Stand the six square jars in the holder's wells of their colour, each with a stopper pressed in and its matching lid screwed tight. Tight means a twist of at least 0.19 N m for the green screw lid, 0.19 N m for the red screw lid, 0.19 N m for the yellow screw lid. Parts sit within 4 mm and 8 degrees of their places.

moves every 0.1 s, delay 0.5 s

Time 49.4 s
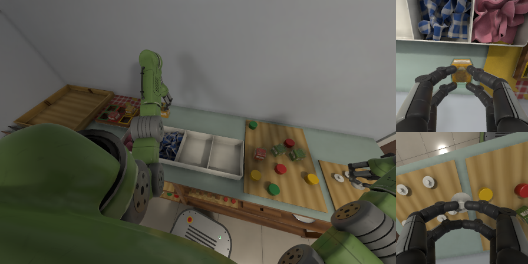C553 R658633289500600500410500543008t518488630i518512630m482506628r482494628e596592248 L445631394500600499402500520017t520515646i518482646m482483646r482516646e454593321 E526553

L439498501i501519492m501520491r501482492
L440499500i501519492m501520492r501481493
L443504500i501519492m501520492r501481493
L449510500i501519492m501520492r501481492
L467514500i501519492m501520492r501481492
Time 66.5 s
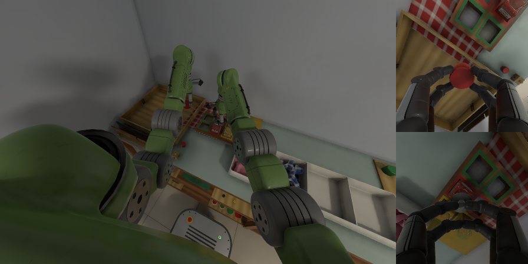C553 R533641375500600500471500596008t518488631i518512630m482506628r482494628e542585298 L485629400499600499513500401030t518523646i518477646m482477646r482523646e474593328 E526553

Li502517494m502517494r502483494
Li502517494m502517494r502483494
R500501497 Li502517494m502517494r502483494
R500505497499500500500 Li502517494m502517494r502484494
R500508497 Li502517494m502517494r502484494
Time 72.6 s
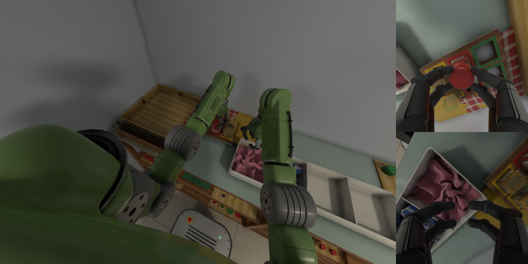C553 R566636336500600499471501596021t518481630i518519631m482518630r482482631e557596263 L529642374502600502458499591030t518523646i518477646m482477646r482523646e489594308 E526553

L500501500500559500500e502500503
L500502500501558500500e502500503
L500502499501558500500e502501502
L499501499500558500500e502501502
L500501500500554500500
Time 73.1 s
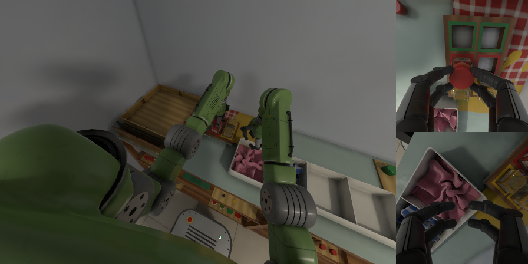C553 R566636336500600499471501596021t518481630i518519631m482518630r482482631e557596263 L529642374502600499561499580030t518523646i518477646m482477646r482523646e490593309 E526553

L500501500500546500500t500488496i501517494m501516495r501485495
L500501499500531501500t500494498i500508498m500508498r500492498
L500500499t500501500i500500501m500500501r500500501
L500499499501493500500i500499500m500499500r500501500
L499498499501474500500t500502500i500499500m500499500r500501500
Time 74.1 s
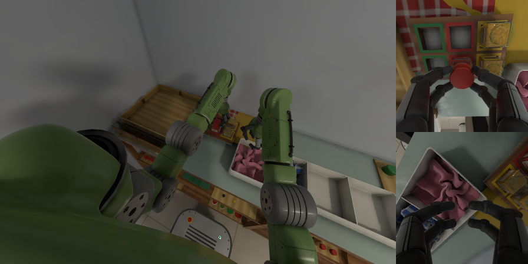C553 R566636336500600499471501596021t518481630i518519631m482518630r482482631e557596263 L529642374500600498592500461034t519525646i518475646m482475646r482524646e490591309 E526553

L500499498500441500500r500501500
L500499499500441500500
L500499499500441501500e502504501
L500499499500441501500e502499501
L500499498500441500500e501499501
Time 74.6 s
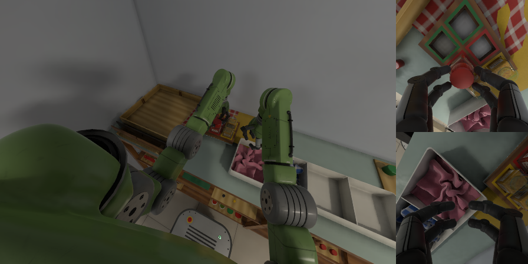C553 R566636335500600499471501596021t518481630i518519631m482518630r482482631e557596262 L529641374501600499582499557044t519531646i518470646m482470646r482531646e490598310 E526553

L500499498500442500500e501499502
L500499499500441500500e502499502
L500499499499441500500e501499503
L499499499499441500500e501499503
L499499499500441500500e501499502
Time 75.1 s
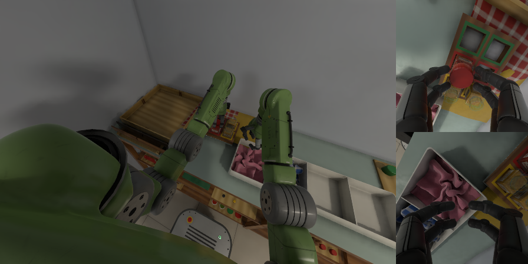C553 R566636335500600499471501596021t518481630i518519631m482518630r482482631e557596262 L529642374501600501485499599046t519531646i518469646m482470646r482531646e491601310 E526553

L500499499500441500500e500499501
L500499499500441500500e500499501
L500499499500441500500e501500501
L500499499500441500500e500501500
L500499499500441500500e500500500
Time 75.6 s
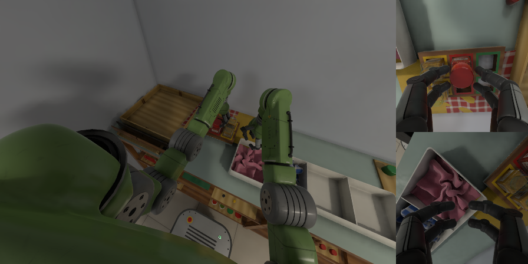C553 R566636335500600499471501596021t518481630i518519631m482518630r482482631e557596262 L529641374500600500405500530046t519531646i518469646m482470646r482531646e491601310 E526553

L499500499500441500500e500500500
L499501498501441500500
L500502498501448500500t500495500i500506500m500506500r500494500
L500501499500460499500t500489500i500511500m500511500r500489500
L499500500500476499500t500489500i500512500m500512500r500488500
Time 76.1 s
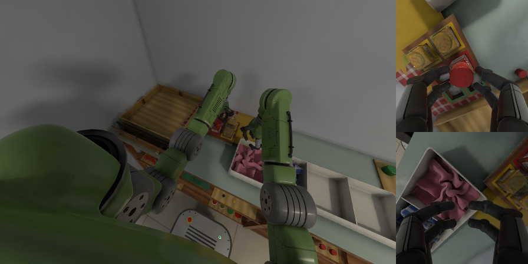C553 R566636335500600499471501596021t518481630i518519631m482518630r482482631e557596262 L529641374500600500431500428046t519531646i518469646m482470646r482531646e491601310 E526553

L499500499t500492500i500504500m500507500r500492500
Lt500497499i500507498m500506498r500493498
Lt500492496i500515494m500513494r500485494
Lt500489495i500520492m500518492r500482492
L499500499500509500500t500493497i500513496m500512496r500488496
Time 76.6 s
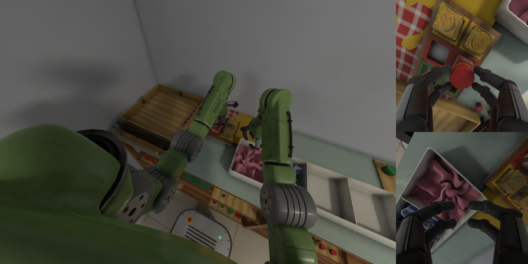C553 R566636335500600499471501596021t518481630i518519631m482518630r482482631e557596262 L529642374500600500515500401034t519525646i518475647m482476647r482525647e492605311 E526553

L500500499500523500500m500510497r500488496
L500500498500538501500t499493498i500511497
L500501498501550500500
L500501499500557500500t499492498i500513496m500511497r500486496
L499500499500558500500t500490497i500515495m500513496r500484495
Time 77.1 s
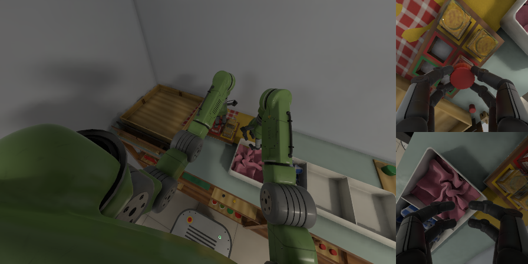C553 R566637335500600499471501596021t518481630i518519631m482518630r482482631e557596262 L529643374501600500517500401030t519523646i518477646m482478646r482524646e491605311 E526553

L499500499500558500500t500489497i500517495m500515495r500482495
L499501499500558500500t500489496i500518494m500516494r500482494
L500501499500559501500
L500500499501558500500
L499500499500558500500
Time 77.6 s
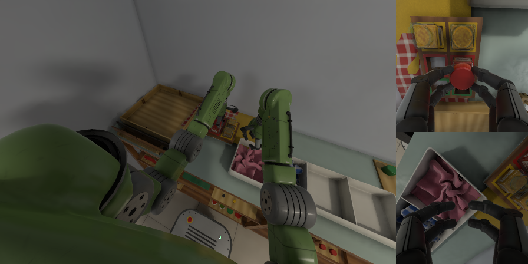C553 R566636336500600499471501596021t518481630i518519631m482518630r482482631e557596263 L529643374500600500438500422031t519524646i518477646m482478646r482524646e491601310 E526553

L499500499500559500500
L499500500501559500500
L499500500501558500500e501498501
L499500500500558500500
Re500499502 L500500500500558500500e501500501
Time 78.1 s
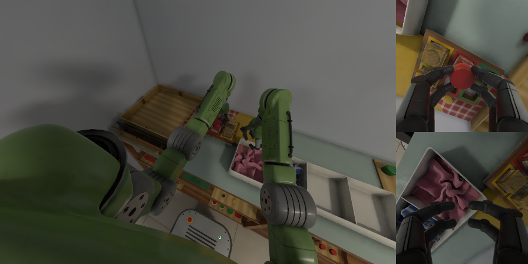C553 R566636336500600499471501596021t518481630i518519631m482518630r482482631e557596263 L529643374500600500402500520030t519523645i518477646m482478646r482523646e490596309 E526553

Re500498501 L500500500501558500500e501503501
L499500499501559500500e500502500
L499500499501559500500e501500501
L500501500501558500500e501501501
L500500500500550500500e501501502
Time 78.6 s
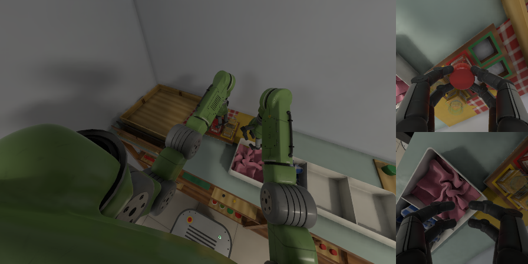C553 R566636336500600499471501596021t518481630i518519631m482518630r482482631e557595263 L529643374500600500473501596030t519523645i518477646m482478646r482523646e490593309 E526553

Re500499501 L500500500500539500500e501503502
L500500500501532500500
L499500499501530500500
L500500500500529500500
L500500500500529500500
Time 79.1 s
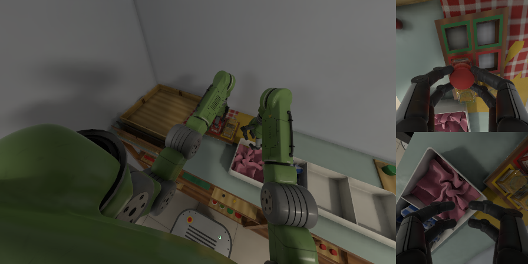C553 R566636336500600499471501596021t518481630i518519631m482518630r482482631e557595263 L529643374500600500573500569030t519523645i518477646m482478645r482523646e490593309 E526553

L500500500500530500500
L500500500500495500500t496491497i501519493m501513496r501483494
Li501520494m501510497r501484495
L500500501i501519493m501509497r501488496
Lt497488496i501519493m502510497r502488496
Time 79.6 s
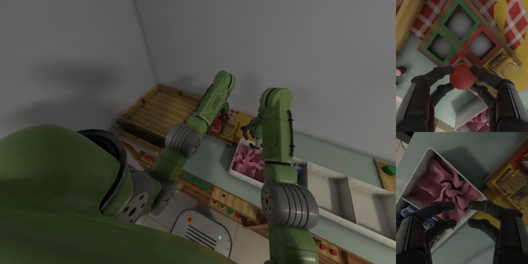C553 R566636336500600499471501596021t518481630i518519631m482518630r482482631e557595263 L529643374500600500598500518029t521522645i518477646m482480645r482523646e490592308 E526553

Li502520493m502510497r502488496
Li502520493m502510497r502488496
R503499499 Lt499493498i501512497m501506498r501492498
R513499498 L499499499t500499500i500502500m500501500r500499500
R527499496 L499498499t500501500i500499500m500499500r500501500
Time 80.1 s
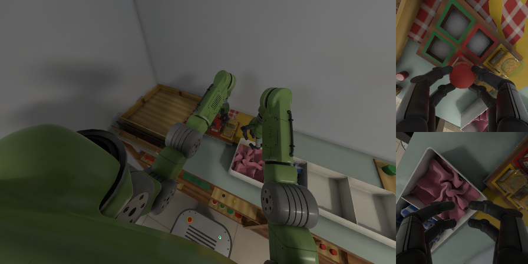C553 R566636336500600499471501596021t518481630i518519631m482518630r482482631e557595262 L529643374500600499598501518033t520524646i518475646m482481645r482520645e490592308 E526553

R542499494e517502502 L500496499t500501500i500499500m500498500r500501500e501503502
R553499492 L501492499500499500500t500499500m500500499e502502503
R559498490 L502484498500498500500t500500499m500499500
R561497488 L509476493501495500500t500502499i500499499m500498500r500502499
R562498485 L524473481500488500500t499502499m500497500
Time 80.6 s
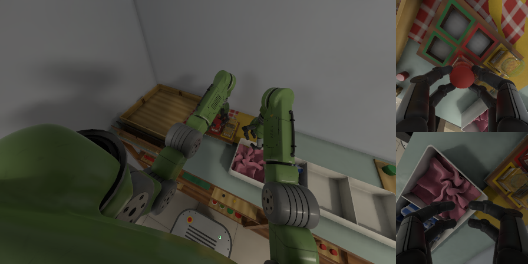C553 R570635335500600499471501596021t518481630i518519631m482518630r482482631e559594262 L529642374500600499599500517035t521526646i518475646m482481645r482521645e490592308 E526553

R562497484 L538475471500481500500i500499499
R561498482 L546486466500477500500t499500501i500499500m500495501r500504501
R560498481 L550496464500474500500t499500501m500495501r500504502
R559498479e529490498 L551499463499474500500i500500501r500504502
R558498476 L551499463499474500500i500500501m500497501
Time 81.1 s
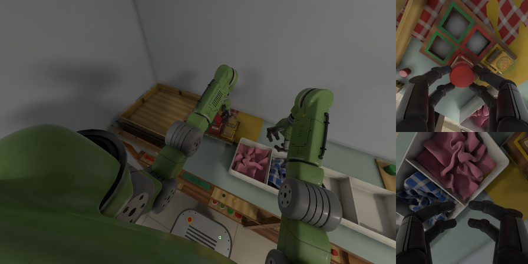C553 R601634330499600499471501596021t518481630i518519631m482518630r482482631e572592262 L532634372500600500597500523039t521528645i518472646m482478645r482523645e493588307 E526553

R556497472 L550500463500474500500
R553497468 L550500463501474499500r500501500e530500490
R550497464 L550499463500474499500
R547497460 L549500464500474499500
R543497456 L548502465500474499500
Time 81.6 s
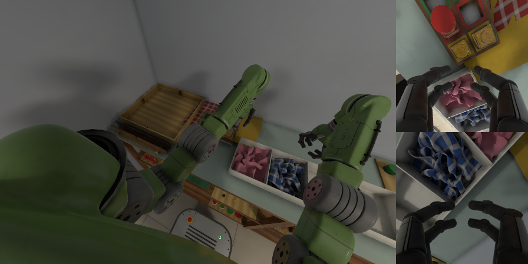C553 R634633320499600499471501596021t518481630i518519631m482518630r482482631e588587262 L558629353499600500577501564041t519529646i518471646m482473646r482528647e506589302 E526553

R541497453 L541505469500477498500
R539498451 L527508479501485498500
R537498451 L513509489501492499500
R535499452 L504504496
R530502458
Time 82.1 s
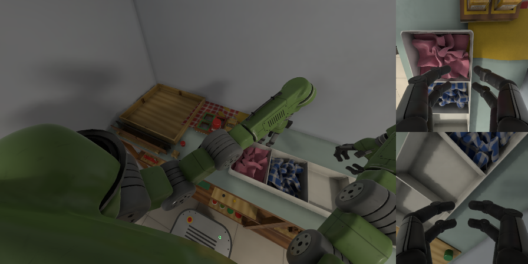C553 R662633302499600500471500596021t518481630i518519631m482518630r482482631e602584255 L586630334499600500537501593041t519529646i518471647m482471647r482529647e524588296 E526553

R521507471
R511508485
R503504494
hold
L497499500
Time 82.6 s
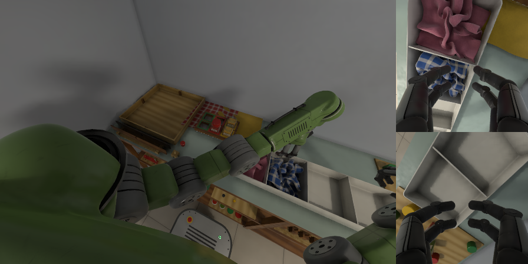C553 R683633276499600500471500596021t518481630i518519631m482518630r482482631e614581245 L597633326499600500518500598041t519529646i518471647m482471647r482529647e529589294 E526553

hold
hold
hold
R497499500
R496499500 L497499500
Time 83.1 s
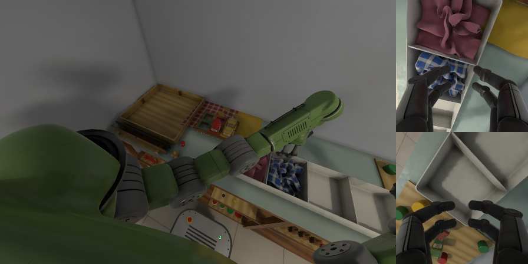C553 R688635270500600499471500596021t518481630i518519631m482518630r482482631e616582243 L597633326500600500518500598041t519529646i518471647m482471647r482529647e529590294 E526553

hold
R498498500
hold
hold
B500499500
B500497500
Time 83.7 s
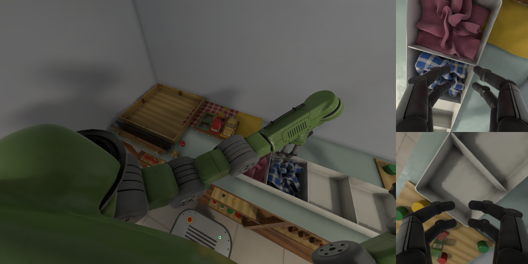C553 R688636270500600499471501596021t518481630i518519631m482518630r482482631e615583243 L597633327500600501518500598041t519529646i518471647m482471647r482529647e529590294 E526553

B500493500
B500488500
B501484500
B501481500
B501477500
B501473500
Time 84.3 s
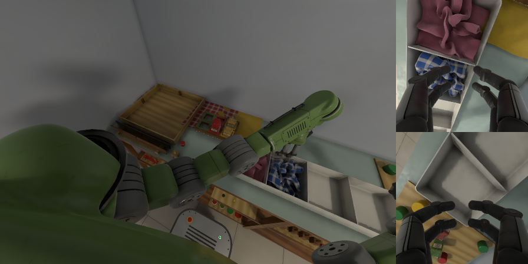C553 R688635270500600499471501596021t518481630i518519631m482518630r482482631e616583243 L597633326500600500518500598041t519529646i518471647m482471647r482529647e530590293 E526553

B501469500
B501466499
B501463499
B501461500
B501458500
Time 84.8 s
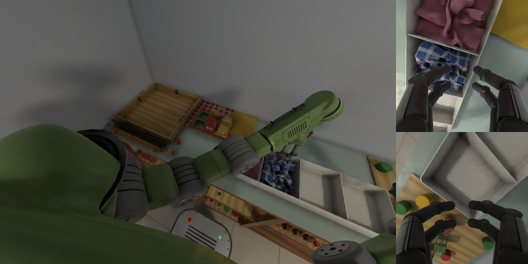C553 R688635270500600499471501596021t518481630i518519631m482518630r482482631e617583243 L597633326500600500518500598041t519529646i518471647m482471647r482529647e531590293 E526553

B502455500
B502452500
B502450499
B501447499
B502446500
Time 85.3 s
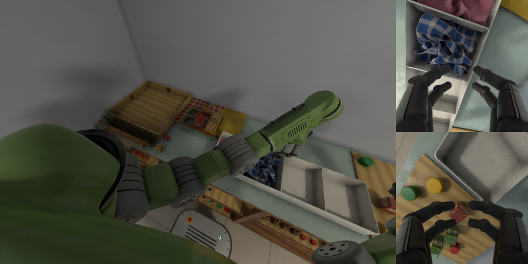C553 R688636270500600499471501596021t518481630i518519631m482518630r482482631e618583242 L597633326500600501518500598041t519529646i518471647m482471647r482529647e531590293 E526553

B502444500
B502443499
B502442499
B502441500
B502441500
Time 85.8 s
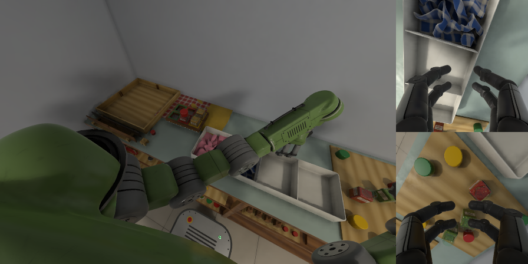C553 R688636270500600499471501596021t518481630i518519631m482518630r482482631e618583242 L597633326500600500518500598041t519529646i518471647m482471647r482529647e532590292 E526553

B502441500
B502441499
B501441499
B501441500
B502442500
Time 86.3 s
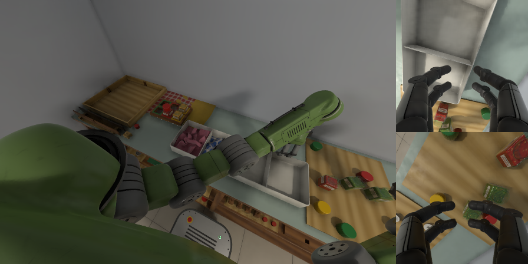C553 R688636270500600499471501596021t518481630i518519631m482518630r482482631e618583242 L597633327500600500518500598041t519529646i518471647m482471647r482529647e532590292 E526553

B502443499
B502445499
B502447500
B502448500
B502450500
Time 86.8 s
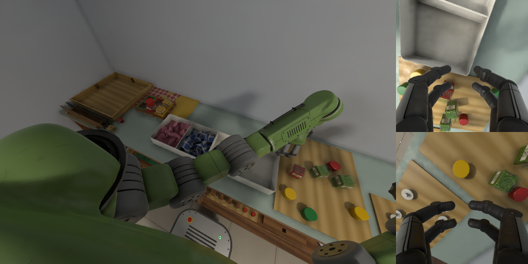C553 R688635270500600499471501596021t518481630i518519631m482518630r482482631e618583242 L597633327500600501518500598041t519529646i518471647m482471647r482529647e532590293 E526553

B502453500
B501455499
B501458499
B501461500
B501464500
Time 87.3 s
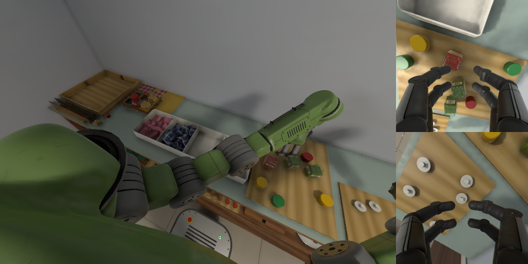C553 R688635270500600499471501596021t518481630i518519631m482518630r482482631e618583242 L597633327500600500518500598041t519529646i518471647m482471647r482529647e531590293 E526553

B501467500
B501470500
B501474500
B501478500
B501482500
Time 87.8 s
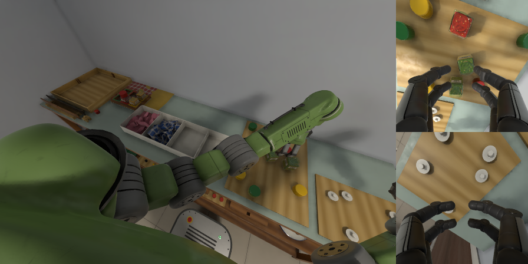C553 R687636270500600499471500596021t518481630i518519631m482518630r482482631e616583243 L596633327500600501518500598041t519529646i518471647m482471647r482529647e530590293 E526553

B500485500
B500489499
B500493500
hold
hold
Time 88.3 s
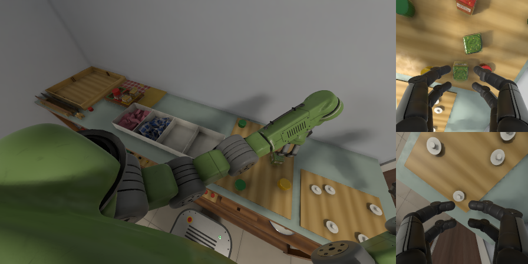C553 R687636270500600499471500596021t518481630i518519631m482518630r482482631e615583244 L596633327500600501518500598041t519529646i518471647m482471647r482529647e529590294 E526553

hold
E494502
E474508
E448514
E433518
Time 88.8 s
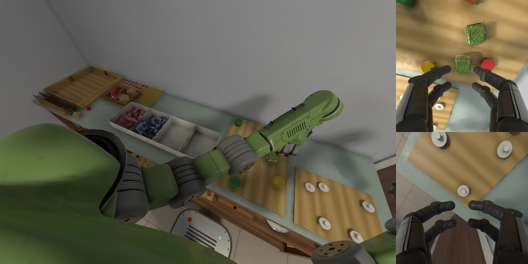C553 R687636270500600499471500596021t518481630i518519631m482518630r482482631e615583244 L596633327500600501518500598041t519529646i518471647m482471647r482529647e528590294 E526553

E441516
hold
hold
hold
hold
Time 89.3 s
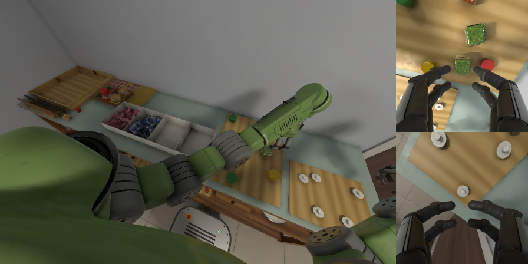C555 R681635294500600499459501591021t518481630i518519631m482518630r482482631e613582259 L583633338500600500505500600041t519529646i518471647m482471647r482529647e520589297 E518555

hold
hold
hold
R500507500
R501518501
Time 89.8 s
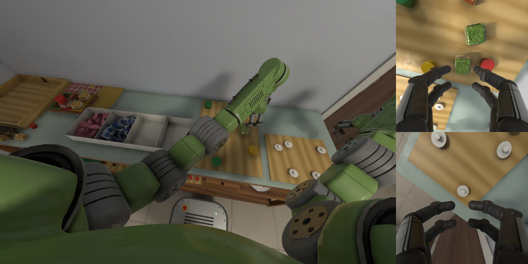C558 R668634324500600499445501583021t518481630i518519631m482518630r482482631e606581277 L564632351500600500489500599041t519529646i518471647m482471647r482529647e509588300 E509557

R500532501501500500500
R500542501
R499537499
R499525499
R498512499e501513501 Le501498501
hold
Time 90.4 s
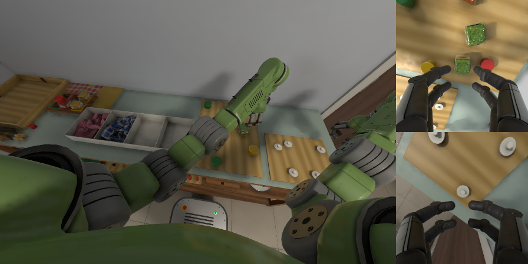C558 R669642325500600500445500583021t518481630i518519631m482518630r482482631e607586278 L564632351500600500489500599041t519529646i518471647m482471647r482529647e509588300 E509557

hold
hold
R499505499 L500505500
R499511500 L501512501
R499514501 L501519500
